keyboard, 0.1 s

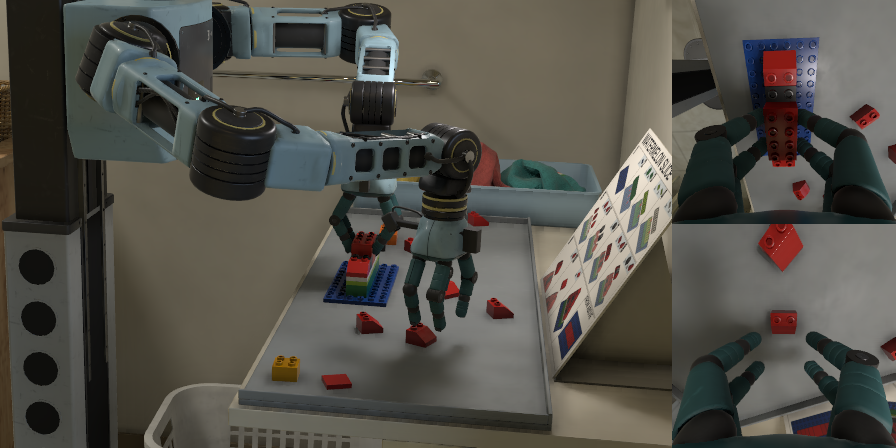R 153 501 1431, 0 100 0, 54 0 84, 45, tips 19 -31 131, 19 31 131, -19 31 131, -19 -31 131. L 60 481 1688, -1 100 -1, 98 1 -19, 24, tips 19 17 129, 19 -23 130, -19 -22 130, -19 19 130. Base. Camera 559, 1 26 97, 100 -3 0

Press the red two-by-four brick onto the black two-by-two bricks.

L> r1 x9 thumb 0 15 5 index 0 -24 9 middle 0 -24 10 ring 0 22 10
